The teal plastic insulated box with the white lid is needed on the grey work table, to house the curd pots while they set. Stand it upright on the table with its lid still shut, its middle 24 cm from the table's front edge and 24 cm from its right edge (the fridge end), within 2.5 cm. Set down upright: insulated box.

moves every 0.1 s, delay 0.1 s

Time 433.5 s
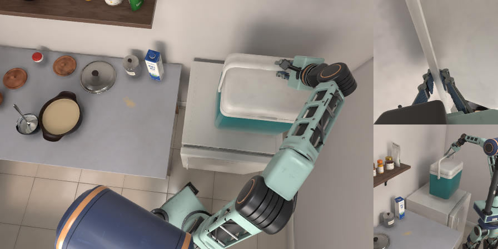C574 R574676354489579560492560420014e531620240

R466491491498494502500
R461491490498492501500
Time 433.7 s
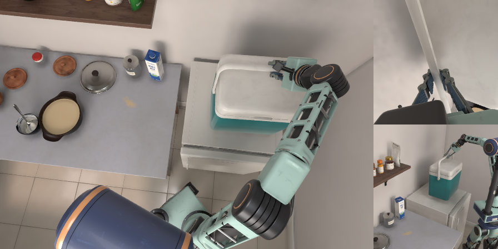C574 R567676354485579560495560420014e528618238

R456491490498489500500
R452490489498486501500
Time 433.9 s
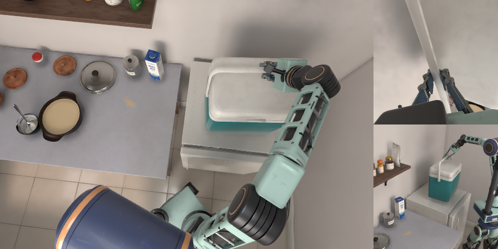C574 R558676352481579559503560420014e525617236

R453491489498484502500
R454492489498483501500
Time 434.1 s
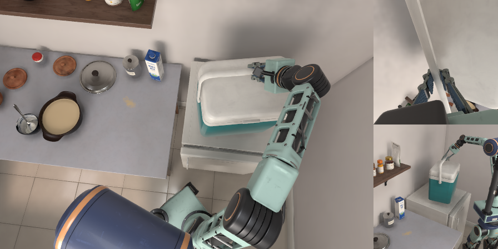C574 R547675351473579555512560421014e524616234

R456492490499483501500
R457491489499483500500
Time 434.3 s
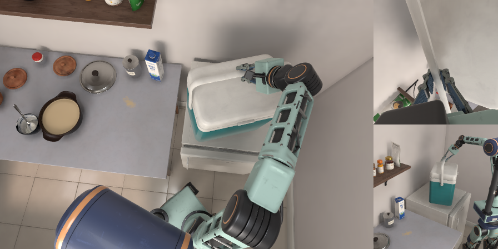C574 R538675350466578552522560423014e523615234

R459492489498483500500
R461492490498483500500
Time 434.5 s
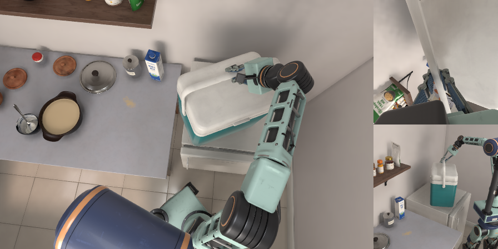C574 R528675348459578547532560427014e522615234

R462493491498482501500
R463492491499482501500
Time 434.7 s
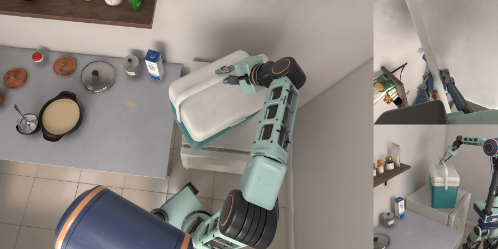C574 R520675347453578540542560432014e522616236

R462492490499483500500
R462491490499483500500
